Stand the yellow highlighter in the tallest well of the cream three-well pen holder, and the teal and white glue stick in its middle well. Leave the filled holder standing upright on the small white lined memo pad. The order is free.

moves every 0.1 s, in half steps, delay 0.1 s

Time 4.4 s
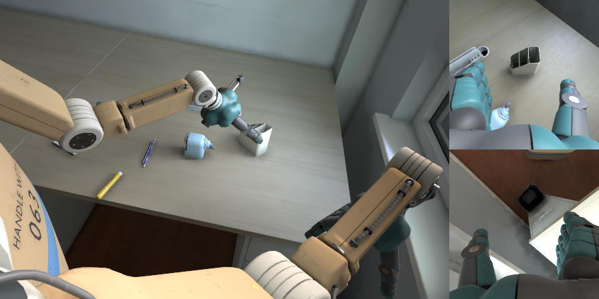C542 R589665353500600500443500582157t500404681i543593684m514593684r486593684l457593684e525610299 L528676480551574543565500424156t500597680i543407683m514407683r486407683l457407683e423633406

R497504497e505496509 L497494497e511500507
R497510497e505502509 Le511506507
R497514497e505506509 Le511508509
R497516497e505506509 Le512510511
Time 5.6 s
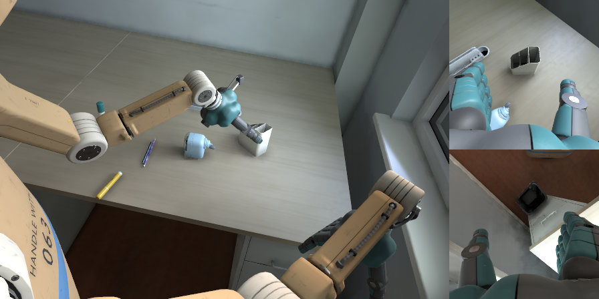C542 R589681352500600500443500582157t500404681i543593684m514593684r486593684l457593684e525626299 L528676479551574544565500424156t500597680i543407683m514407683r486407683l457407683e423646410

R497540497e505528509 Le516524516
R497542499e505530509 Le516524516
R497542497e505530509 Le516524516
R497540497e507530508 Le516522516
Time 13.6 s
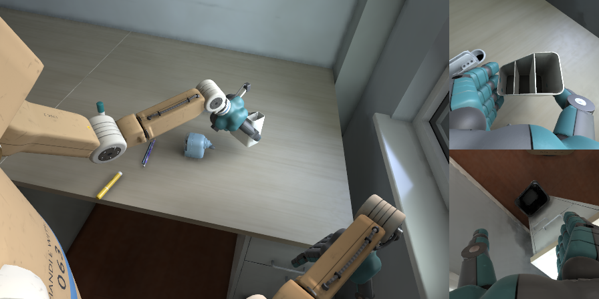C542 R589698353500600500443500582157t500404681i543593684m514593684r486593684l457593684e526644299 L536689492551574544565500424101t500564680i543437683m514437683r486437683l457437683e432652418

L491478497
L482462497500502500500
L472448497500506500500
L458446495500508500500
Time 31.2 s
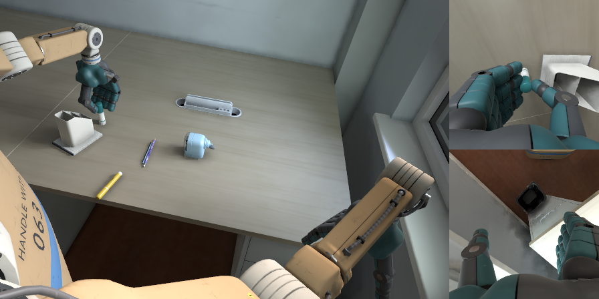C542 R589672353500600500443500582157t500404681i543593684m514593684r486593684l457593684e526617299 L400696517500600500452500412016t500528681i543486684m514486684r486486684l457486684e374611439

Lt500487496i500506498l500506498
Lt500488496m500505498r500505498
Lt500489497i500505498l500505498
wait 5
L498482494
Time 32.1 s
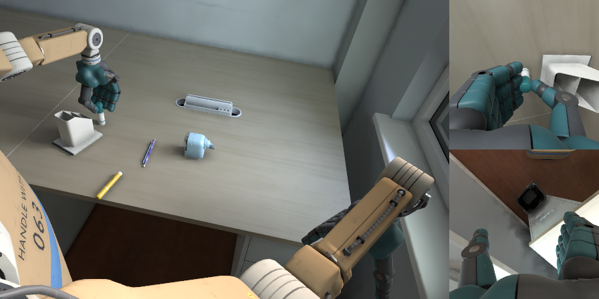C542 R589672353500600500443500582157t500404681i543593684m514593684r486593684l457593684e526617299 L400696517500600500452500412014t500527680i543487684m514487684r486487684l457487684e374611439

L498468494
L498452494
L497446492
L497442491
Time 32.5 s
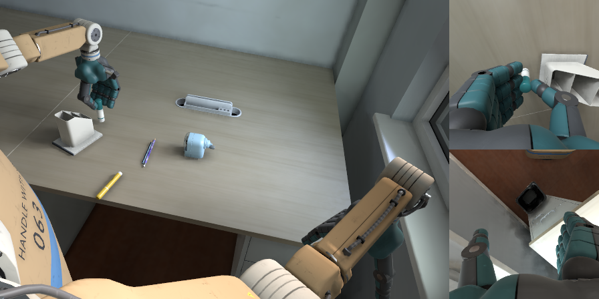C542 R589672353500600500443500582157t500404681i543593684m514593684r486593684l457593684e526617299 L400690516500600500452500412014t500527680i543487684m514487684r486487684l457487684e369609439

L494444489
L492446488
L491446484
L489446478498500501500
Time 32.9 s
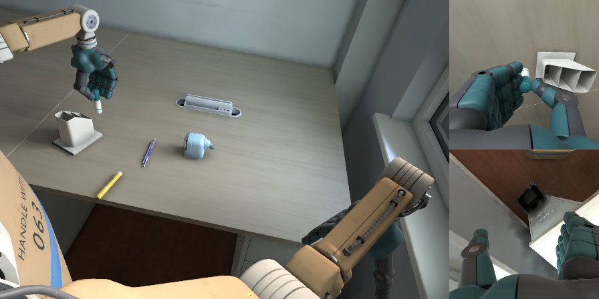C542 R589672353500600500443500582157t500404681i543593684m514593684r486593684l457593684e526616299 L399678515500600500452500412014t500527680i543487684m514487684r486487684l457487684e361603439

L485444473
L482448470500500500500
L479456469
L478466465
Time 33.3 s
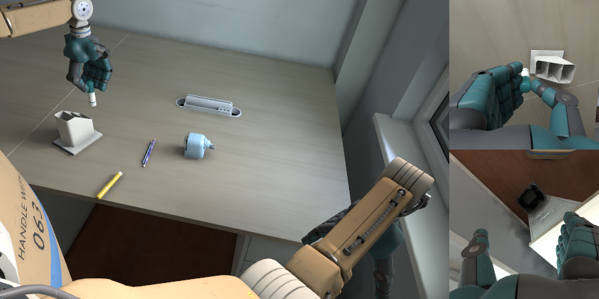C542 R589672353500600500443500582157t500404681i543593684m514593684r486593684l457593684e526616299 L396668509499600501452500412014t500527680i543487684m514487684r486487684l457487684e350594438

L477472463
L476480459
L473482456
L472484453
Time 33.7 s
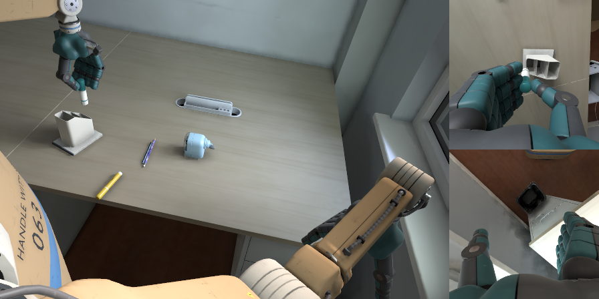C542 R589672353500600500443500582157t500404681i543593684m514593684r486593684l457593684e526616299 L392663502499600500452500412014t500527680i543487684m514487684r486487684l457487684e340582435

L472486448
L474488454
L480490466
L487492481
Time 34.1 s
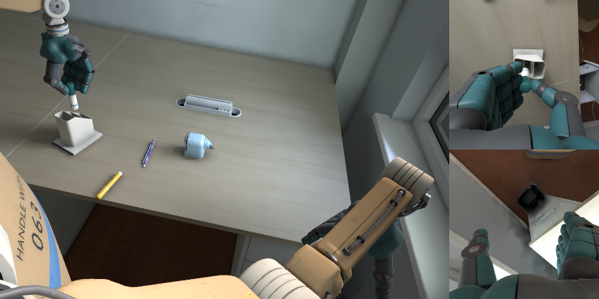C542 R589672352500600500443500582157t500404681i543593684m514593684r486593684l457593684e526616299 L387662492499600501452500412014t500527680i543487684m514487684r486487684l457487684e336563433

hold
hold
hold
hold
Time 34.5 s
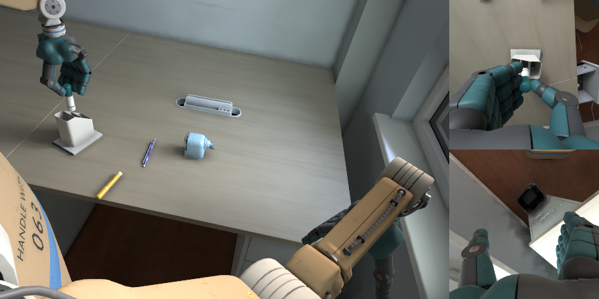C542 R589672353500600500443500582157t500404681i543593684m514593684r486593684l457593684e526616299 L386662491500600500452500412014t500527680i543487684m514487684r486487684l457487684e336562433

hold
hold
L496492493
hold
hold
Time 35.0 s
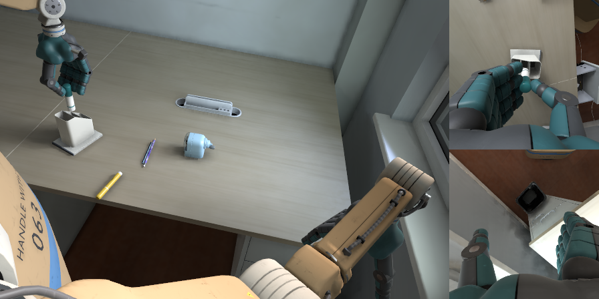C542 R589672353500600500443500582157t500404681i543593684m514593684r486593684l457593684e526616299 L386662491500600500452500412014t500527680i543487684m514487684r486487684l457487684e336562433

L496498493
L494502494
L496508495
L496510495
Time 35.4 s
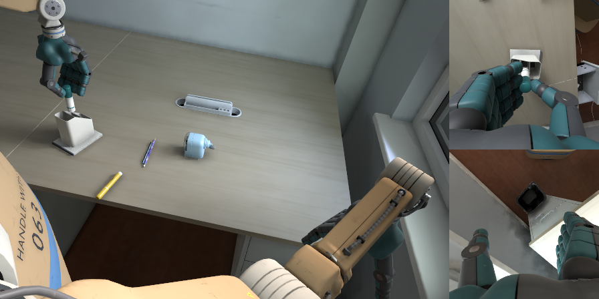C542 R589672352500600500443500582157t500404681i543593684m514593684r486593684l457593684e526616299 L386663491500600500452500412014t500527680i543487684m514487684r486487684l457487684e336563433

L496514495
L496514495
L496514495
L499512496
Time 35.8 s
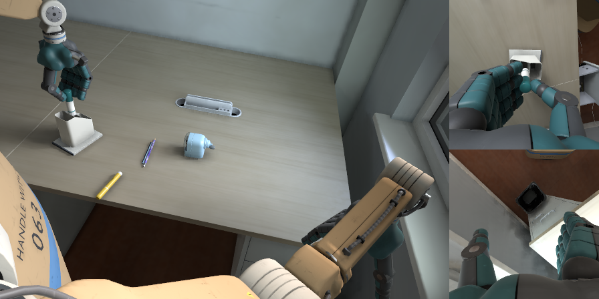C542 R589672353500600500443500582157t500404681i543593684m514593684r486593684l457593684e526616299 L386668491500600500452500412014t500527680i543487684m514487684r486487684l457487684e334570432

L499512496
L498514494
L498514494
L496512495
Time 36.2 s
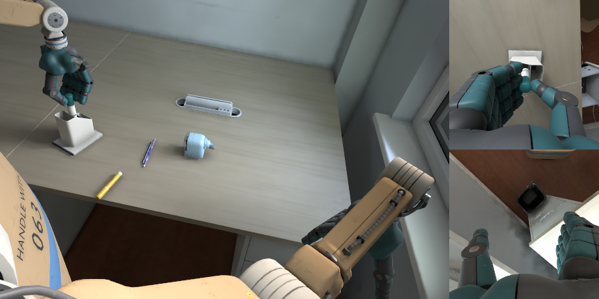C542 R589672353500600500443500582157t500404681i543593684m514593684r486593684l457593684e526616299 L386672491500600500452500412014t500527680i543487684m514487684r486487684l457487684e334577431

L496512495
L497512497
L499514496
L499516496
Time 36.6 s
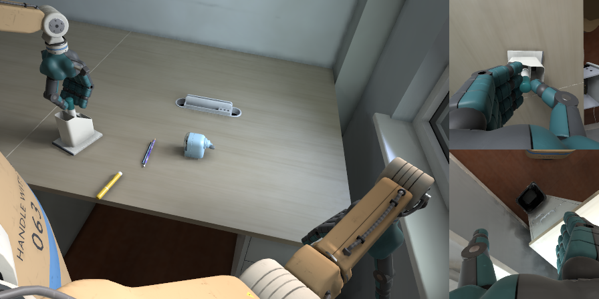C542 R589672352500600500443500582157t500404681i543593684m514593684r486593684l457593684e526616299 L386676491500600500452500412014t500527680i543487684m514487684r486487684l457487684e334582431

L499516496
L497514497
L499510496
L499504496
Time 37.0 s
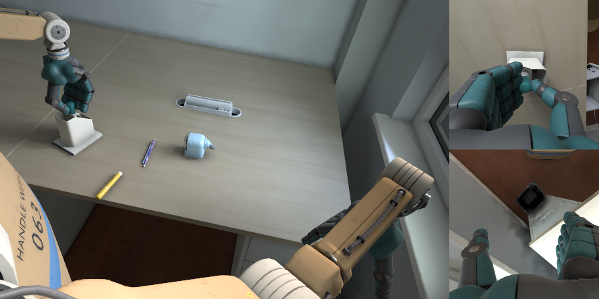C542 R589672353500600500443500582157t500404681i543593684m514593684r486593684l457593684e526616299 L386681491500600500452500412014t500527680i543487684m514487684r486487684l457487684e335589430

L499500496
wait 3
Lt500490497m500506498r500506498
hold
L499496498
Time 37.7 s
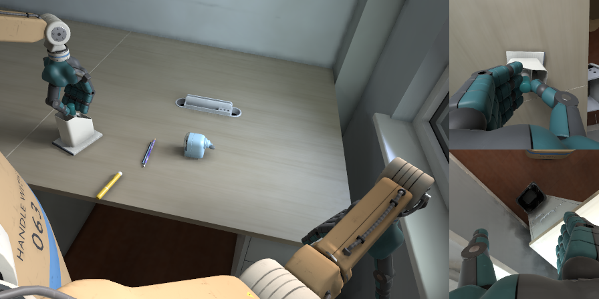C542 R589672352500600500443500582157t500404681i543593684m514593684r486593684l457593684e526616299 L386681491500600500452500412014t500527680i543487684m514487684r486487684l457487684e335590429

hold
L499496498
hold
hold
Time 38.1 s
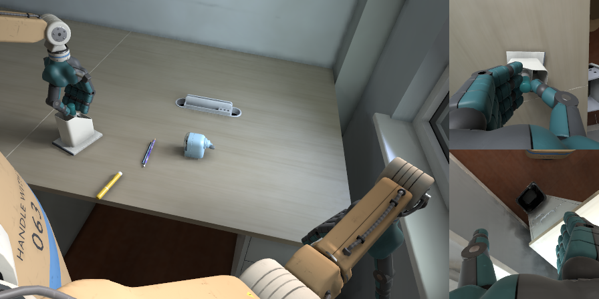C542 R589672353500600500443500582157t500404681i543593684m514593684r486593684l457593684e526616299 L386681491500600500452500412014t500527680i543487684m514487684r486487684l457487684e335590429

Lt500492498i500504499m500505498r500504498l500504499
Lt500497500i500501500m500502500r500501500l500501500
Lt500501500i500499500m500499500r500499500l500499500
Lt500501500i500499500m500499500r500499500l500499500
Lt500502500i500498500m500498500r500498500l500498500
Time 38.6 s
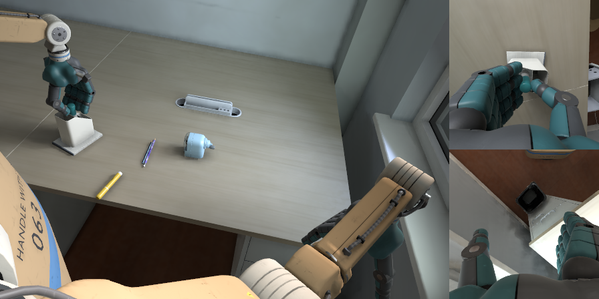C542 R589672353500600500443500582157t500404681i543593684m514593684r486593684l457593684e526616299 L386681491500600500452500412016t500528681i543486684m514486684r486486684l457486684e335590429

Lt500502500i500497500m500497500r500498500l500498500
Lt500506500i500493500m500492500r500493500l500493500
Lt500511499i500487499m500486499r500487499l500487499
Lt500511499i500486499m500486499r500486499l500486499
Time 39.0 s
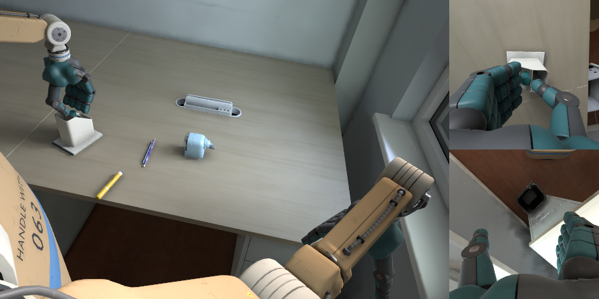C542 R589672353500600500443500582157t500404681i543593684m514593684r486593684l457593684e526616299 L386681491500600500452500412025t500531681i543481684m514481684r486481684l457481684e335590429

Lt500507500i500488500m500488500r500488500l500488500
Lt500502500
Lt500499500
Lt500498500
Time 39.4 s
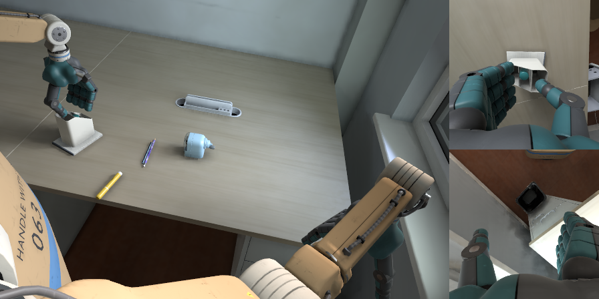C542 R589672353500600500443500582157t500404681i543593684m514593684r486593684l457593684e526616299 L386681491500600500452500412046t500539680i543467684m514467684r486467684l457467684e335590429

hold
hold
L501478496500498500500t500501500i500497500m500497500r500497500l500497500
L502460493500496500500
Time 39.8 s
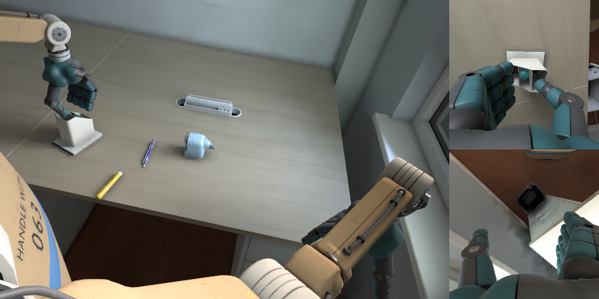C542 R589672353500600500443500582157t500404681i543593684m514593684r486593684l457593684e526616299 L386681491500600500452500412045t500538680i543467684m514467684r486467684l457467684e335590429

L506458487500490500500
L511468482500484500500
L514480479500478500500
L516492478500472500500
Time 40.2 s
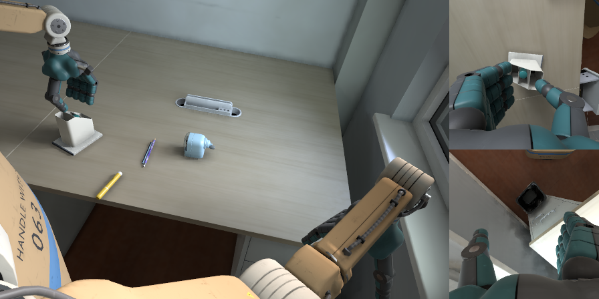C542 R589672352500600500443500582157t500404681i543593684m514593684r486593684l457593684e526616299 L389674488499600500463500407049t500538680i543464684m514464684r486464684l457464684e334581431

L520498477499470498500
L523500473499472498500
L522500472500472500500
L523498469500472500500
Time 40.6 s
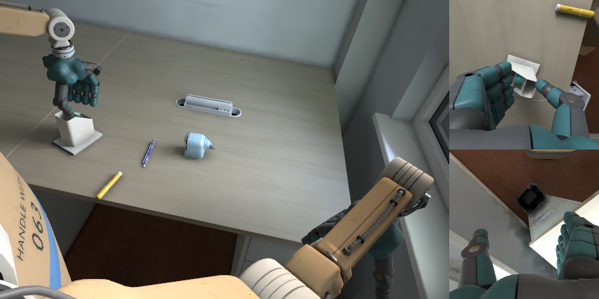C542 R589672353500600500443500582157t500404681i543593684m514593684r486593684l457593684e526616299 L393675484500600500482500402049t500539680i543464684m514464684r486464684l457464684e334583431

L525500467500472500500
L527500466500472500500
L529498467500472500500
L529498467499472498500
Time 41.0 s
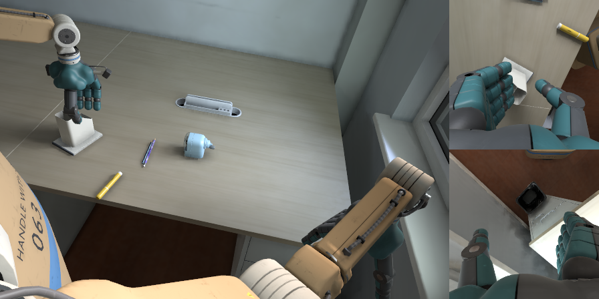C542 R589672352500600500443500582157t500404681i543593684m514593684r486593684l457593684e526616299 L399676478499600500505500400049t500539680i543464684m514464684r486464684l457464684e334586430

L527500466500472500500
L525502467500472500500
L525500468500472500500
L524500471499472498500
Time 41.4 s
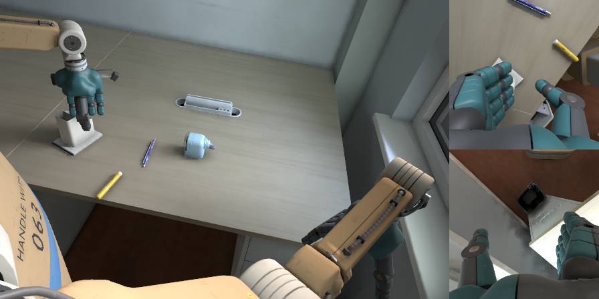C542 R589672353500600500443500582157t500404681i543593684m514593684r486593684l457593684e526616299 L405677471499600500527500404049t500539680i543464684m514464684r486464684l457464684e335592429

L522504472499472498500
L524510471500472500500
L524514471500472500500
L523516469500472500500
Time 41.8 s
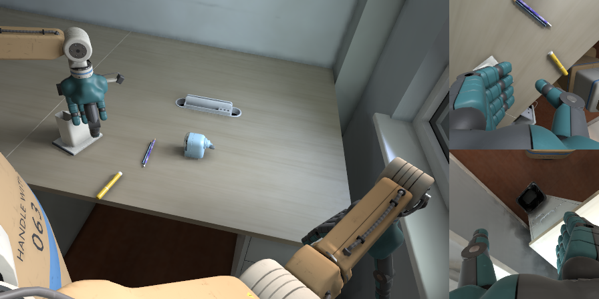C542 R589672353500600500443500582157t500404681i543593684m514593684r486593684l457593684e526616299 L412680464500600499550500413049t500539680i543464684m514464684r486464684l457464684e338603427

L525516468500472500500
L525518468500472500500
L525522468500472500500
L526524470502472499500
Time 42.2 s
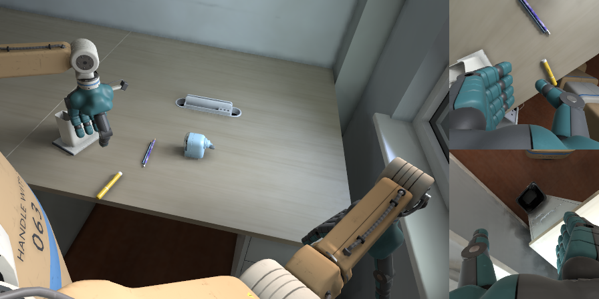C542 R589672352500600500443500582157t500404681i543593684m514593684r486593684l457593684e526616299 L418685458500600499568500426049t500539680i543464684m514464684r486464684l457464684e343615422

L524526471502472499500
L523528469500472500500
L525530468500472500500
L526532470500472500500
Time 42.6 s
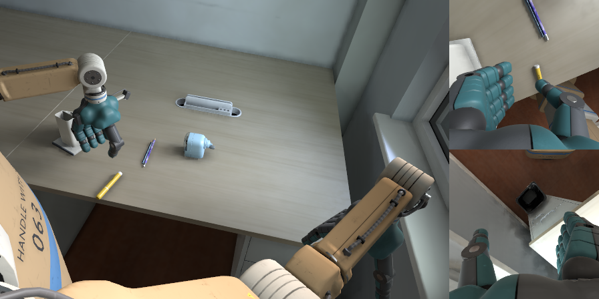C542 R589672352500600500443500582157t500404681i543593684m514593684r486593684l457593684e526616299 L423691453500600500581500441049t500539680i543464684m514464684r486464684l457464684e347625417

L526532470500472500500
L523532469500472500500
L517524475502478499500
L512516479502484499500
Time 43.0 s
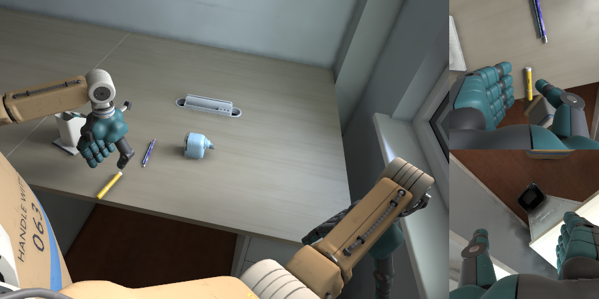C542 R589672353500600500443500582157t500404681i543593684m514593684r486593684l457593684e526616299 L428699447500600499591500459049t500539680i543464684m514464684r486464684l457464684e354636409

L506506487
hold
L499496498500500500500
hold
L499498498t500497500i500503500m500503500r500503500l500503500
L499502498t500495500i500506500m500506500r500506500l500506500
